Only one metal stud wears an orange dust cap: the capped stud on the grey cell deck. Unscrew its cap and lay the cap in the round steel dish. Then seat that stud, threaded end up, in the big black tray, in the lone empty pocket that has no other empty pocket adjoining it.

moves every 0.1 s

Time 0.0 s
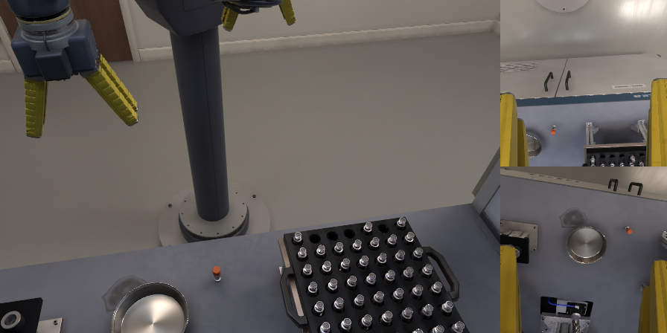C545 R437596368500600500598500521110e503559419 L504600459500600500598500521110e583545495

hold
Re499507497
Re498519493
Re497525491
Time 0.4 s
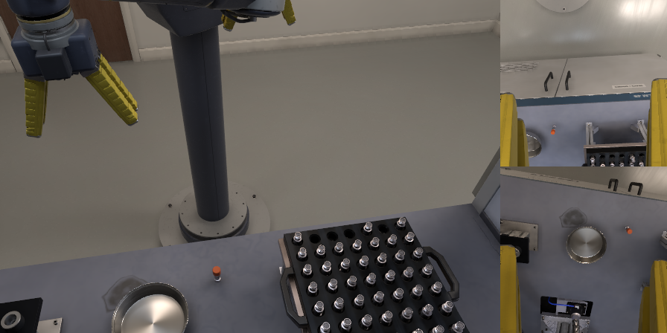C545 R437596368500600500598500521110e502562418 L504600459500600500598500521110e583545495

Re496525491
Re495523491
Re494521491
R500500500500500500460e494519492 L500500500500500500460
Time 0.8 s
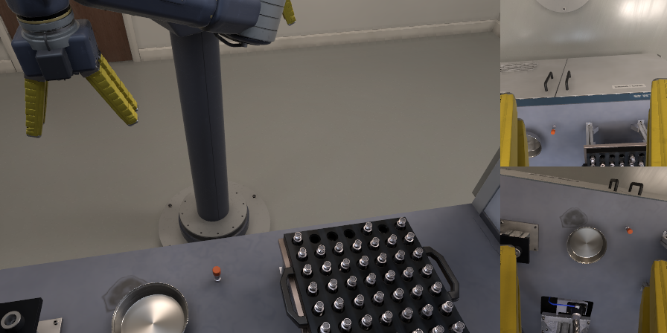C545 R437596368500600500598500521108e500572415 L504600459500600500598500521108e583545495

R501501498500499502460 L500500500500500500460
R502502496500496507460 L500500500500500500460
R505503491500493513460e506525507 L500500500500500500460
R508504487500490519460 L500500500500500500460
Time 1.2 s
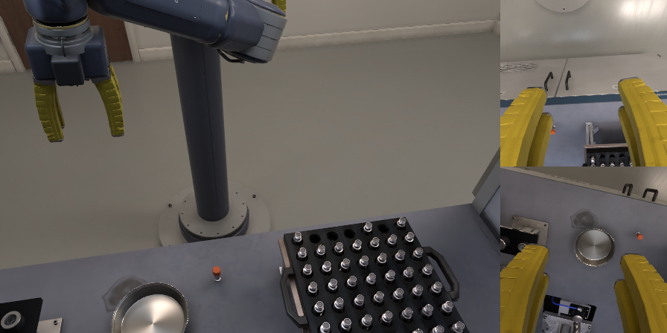C545 R438597365486599499595514528059e501581415 L504600459500600500598500521059e583545495

R510505483500487524469 L500500500500500500469
R511506481501485528500e496563508
R512506480501483530500e489568508
R512507481500483532500e483568508
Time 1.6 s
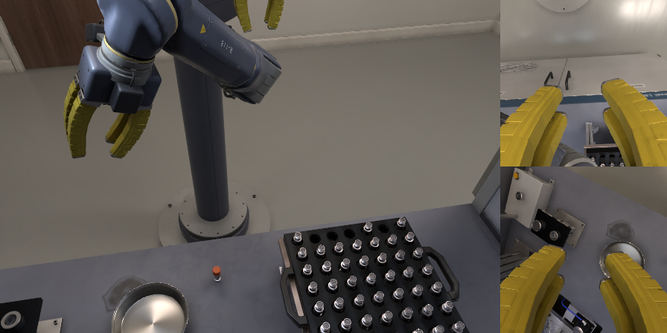C545 R443599357448585493573549548036e500605418 L504600459500600500598500521036e582545495

R512506482499483532500
R512506483498484532500
R511506485497484533500
R510506486497484534500
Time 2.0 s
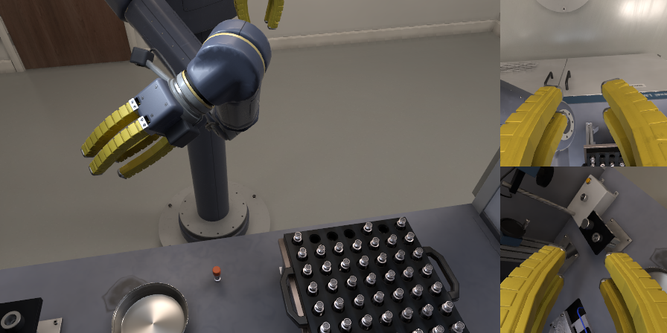C545 R448601351421557477536573558036e488632422 L504600459500600500598500521036e582545495

R511505487496484534500
R511505487495483534500
R511505488495483533500
R510505489495483533500
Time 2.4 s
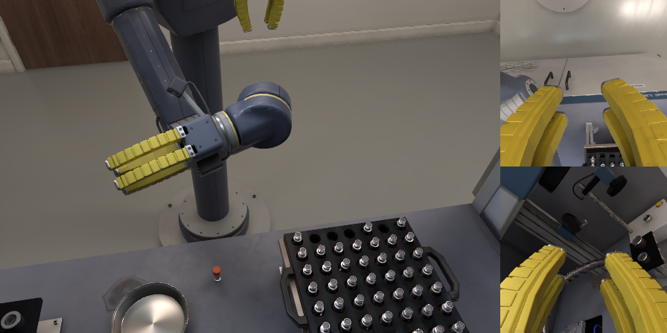C545 R454604345412507452477581554036e465653423 L504600459500600500598500521036e583545495

R511504490495482533500
R511505492494481533500
R511505492494481533500
R512506493494481533500
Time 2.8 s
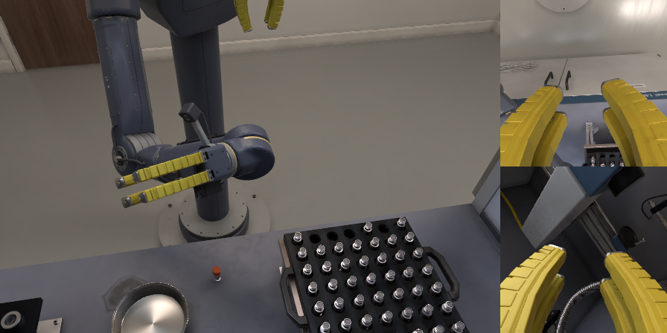C545 R459606342435465433430561536036e433663420 L504600459500600500598500521036e583545495

R512506493495480532500
R512506495496478532500
R512507495497477532500
R513508496498477531500
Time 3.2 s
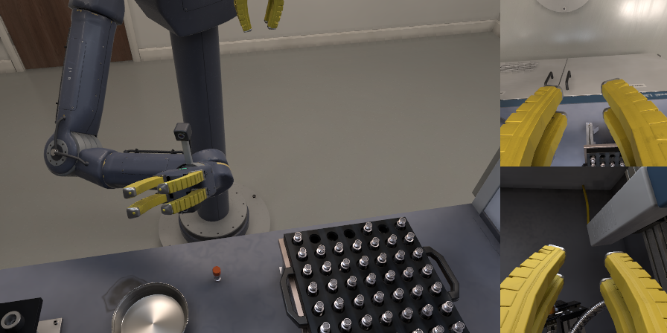C545 R464610340480441422403523507036e398656414 L504600459500600500598500521036e583545495

R513509497499477531500
R513510499500477531500
R513511500501477531500
R513512501502476531500
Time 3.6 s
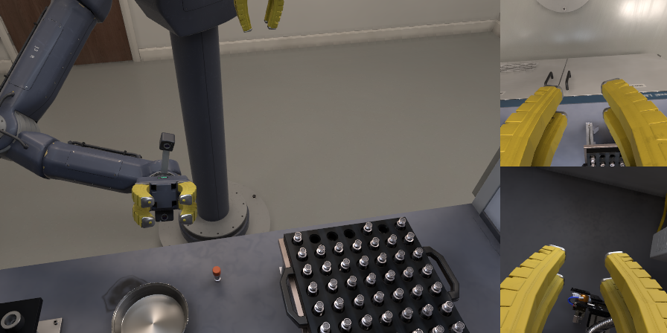C545 R470615340532444424405480475036e372635407 L504600459500600500598500521036e583545495

R512512501503477531500 L501503496497502501500
R511513502504478532500 L502509491492505504500
R511514503504478533500 L505517485487507507500
R510514504504479533500 L507522479483509510500
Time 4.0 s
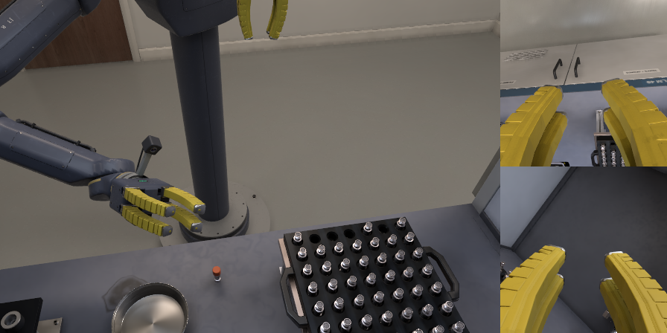C545 R475622341574472438435444448036e356610404 L505605454492599487599509513036e587550498

R508515505505481533500 L507525475481509512500
R508515506505482533500 L507526474480508513500
R505512505504485528500 L505522479484506511500
R503507503502490519500 L504515487490504508500
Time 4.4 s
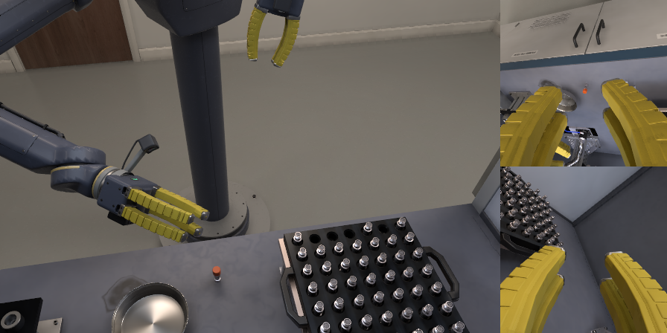C545 R478628343589509456475429434036e351596404 L508614445474590466596527498036e597570506

R501503502501494512500 L502509491493502505500
R502502502501495509500 L502507493495501504500
R502503502501496508500e502492497 L501506493495501504500
R502504502501496508500e503488495 L502507493495501504500
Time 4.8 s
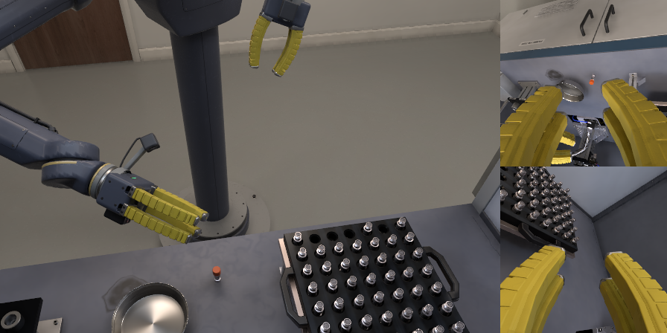C545 R478630344590520462488427432036e351593403 L508617442469586460595532494036e600579509

R502503502501496508500e504486495 L502507494496501504500
R501504502501496508500e504488496 L502507494496501504500
R501506502501495511500 L502509490494502505500
R503511504502491520500 L504516484489503508500e504543517
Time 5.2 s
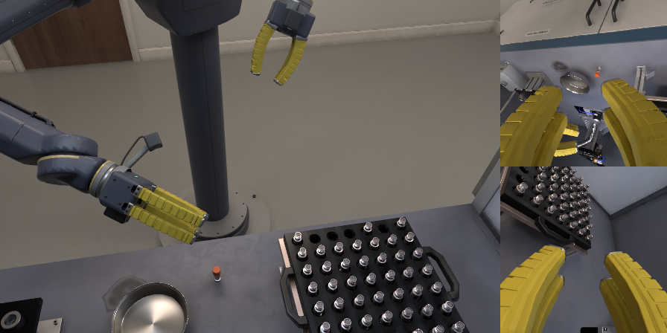C545 R479631345589532468502428431036e352588401 L509620439463581455592537490036e602587513

R504516505502489528500 L505523478485503511500
R504519506502488531500 L504526474483503513500
R503520507503487532500 L503526473482504513500
R503521508503487534500 L503528472480504512500
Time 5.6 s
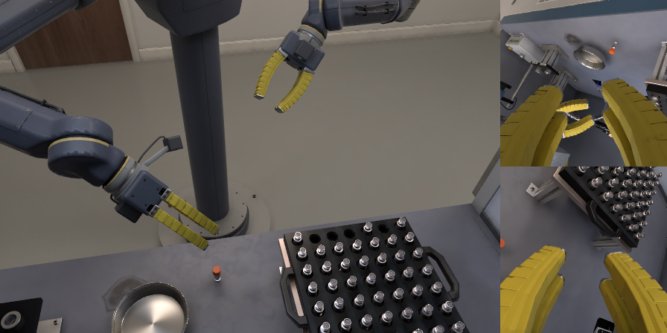C545 R480639347572568484542439433036e361588395 L511630429447562442584548475036e602611522

R503522509502487535500 L503530471479504511500
R502525510502487534500 L501530471478505509500e487541515
R502526510502488533500 L498528471478506507500e492517503
R502521508501490526500 L493521477482506505500e504481487
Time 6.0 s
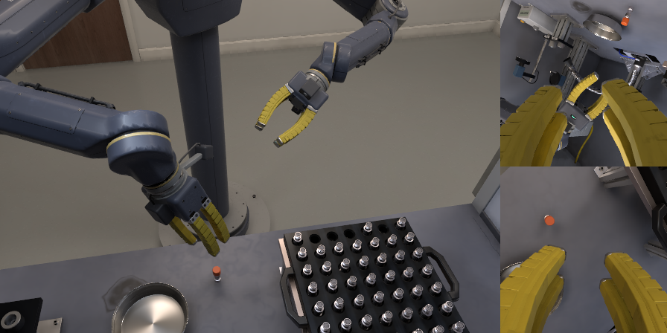C545 R481649351534594496576470443036e381587385 L511643416436535432575548454036e597627528

R501514506501493517500 L498514484487503502500e512447474
R499511505501496512500 L501510486491500500500e510429465
R501511505500496511500 L504510488492501500500e501427459
R501511504500496510500 L504510490493503500500e494451467
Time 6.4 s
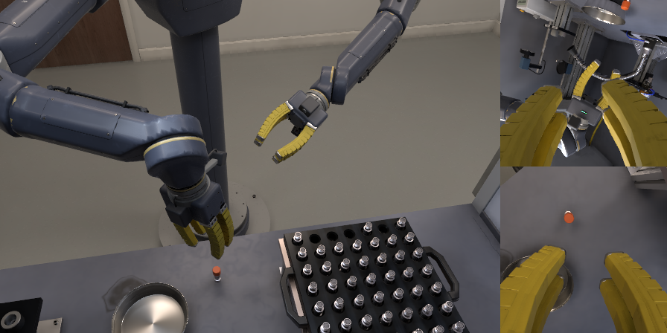C545 R481655353512599499586489450036e392586382 L510649410432521430572541443036e600602514

R500512504501496510500 L502509492492503499500e491482479
R501523509501496509500 L498515484487505498500e484505478
R501540513500497508500 L496523475481507497500e475519472
R499548515500498505500 L494527472478509495500
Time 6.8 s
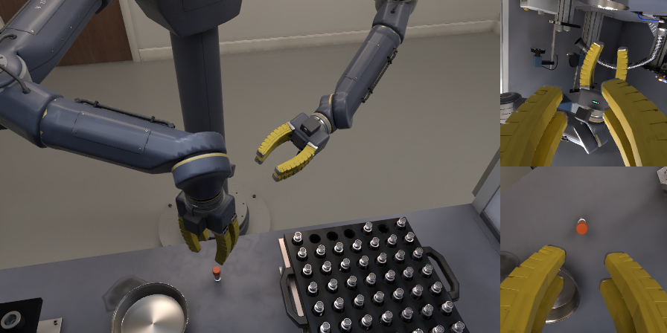C545 R481665356501600500589499454036e400589381 L510655403428511432568528432036e593601503

R498544514 L495526474478509494500
R499533511 L496521479482508493500
R499523507 L496516485487506494500
R499512504 L498508492493503497500
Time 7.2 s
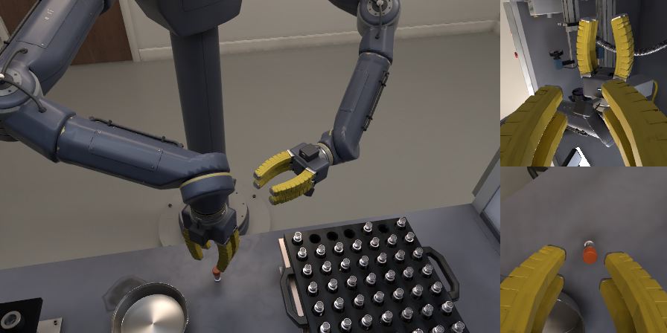C545 R481680361499600500589501455036e401597382 L508664394419500441559501419036e581610493

L499504497498500499500
L501500499
hold
hold
hold
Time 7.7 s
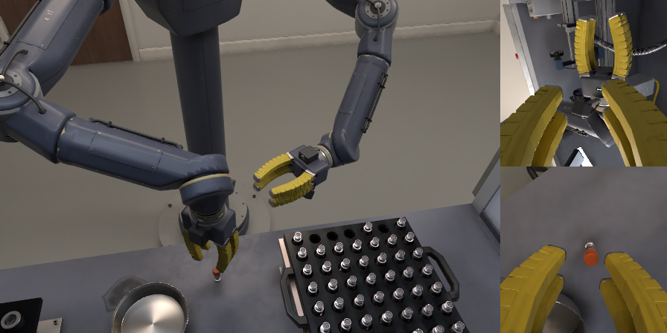C545 R481681361499600500589500455036e401597382 L508665394420500440560500420036e580612493

R504507501
R508515502
R508521502
R505521501500500499500
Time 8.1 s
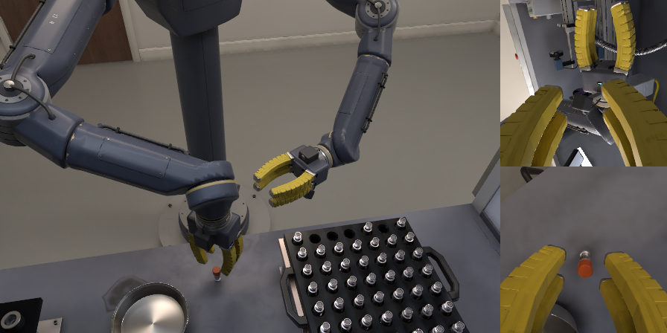C545 R483685362499600500589501455036e404600382 L508665394420500440560500420036e580611493

R502519501
R501516501
R501509500
hold
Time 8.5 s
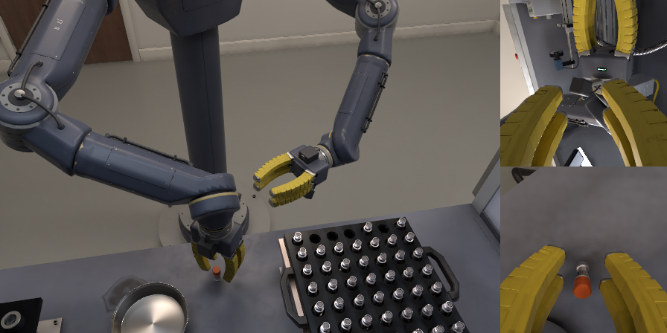C545 R484693362500600500589500455036e405604382 L508665394420500440560500420036e580611493

hold
hold
R500500500500500500464
hold
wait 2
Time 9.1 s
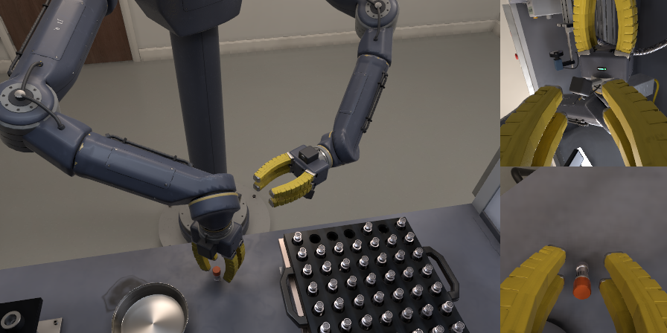C545 R484693362500600500589500455035e405604382 L508664394420500440560500420036e580611493

hold
hold
hold
hold
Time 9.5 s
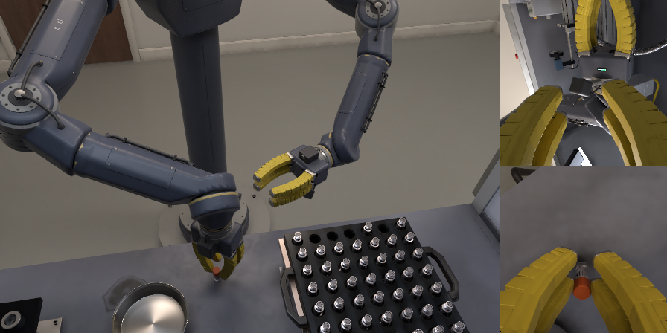C545 R484692362500600500589500455014e405604382 L508664394420500440560500420036e580611493

R500498500
R500492500
R500485500
R500478500e497485497
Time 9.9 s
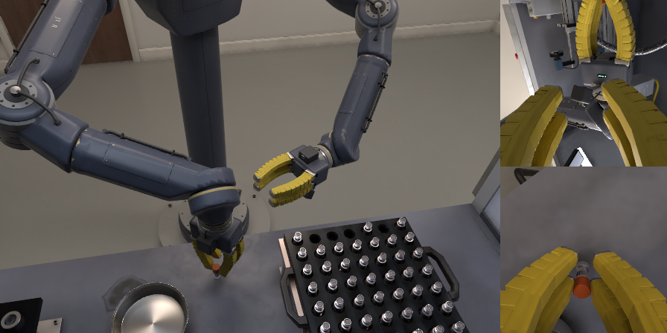C545 R484688362500600500589500455013e404602382 L508664394420500440560500420036e580611493

R500476499
R500478499
R499485500
hold
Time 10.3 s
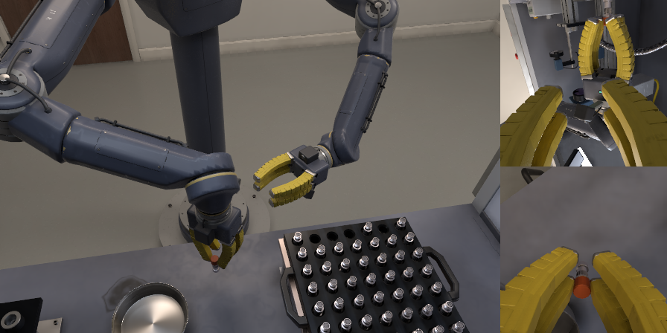C545 R484680362500600500589500455013e403597381 L508664394420500440560500420036e580611493

hold
R501500500
hold
hold
hold
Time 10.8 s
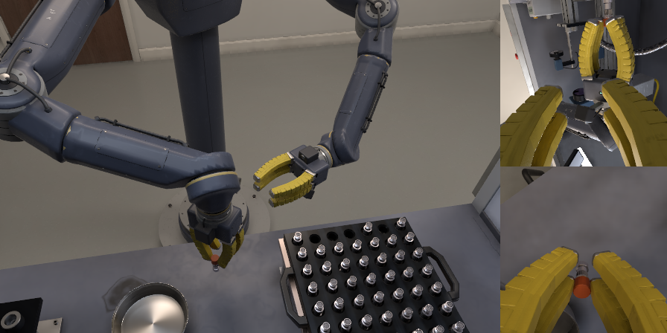C545 R484680362500600500589500455013e403596381 L508664394420500440560500420036e580611493

R498490502
R497478504500501500500
R496465505
R494458507500501500500
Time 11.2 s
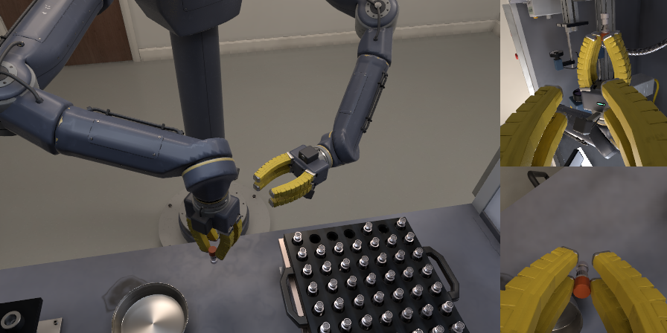C545 R483672363501600500589499454013e400592381 L508664394420500440560500420036e580611493

R490457511501502501500
R487462515501503501500
R487475516501503501500
R488488515501503500500
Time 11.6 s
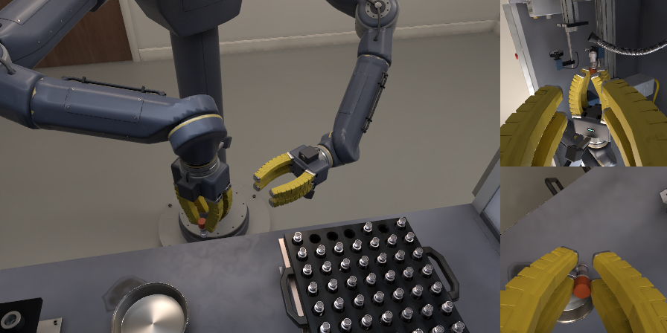C545 R478656369500600500587499451013e393584382 L508664394420500440560500420036e580611493

R493497510
R497499503
hold
R500500500
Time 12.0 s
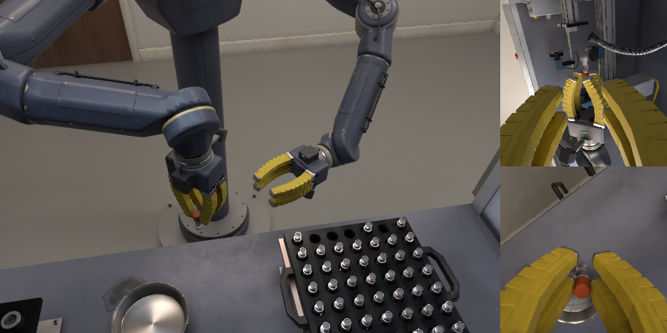C545 R476655371501600501586500449013e391583382 L508665394420500440560500420036e580611493

hold
L499500499
L492500494
L484500488
